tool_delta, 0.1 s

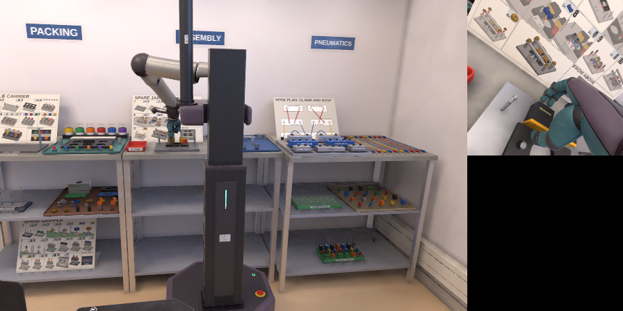R -344 425 1973, 0 100 -1, -14 1 99, 52, tips 15 13 124, 24 80 126, 6 80 125, -10 41 61, -22 39 56. Base. Camera 472, 1 25 97, 100 -3 0

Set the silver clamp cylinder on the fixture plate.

R500500490500500500499t500500500i500500500m500500500r500500501l500500501 B500500500
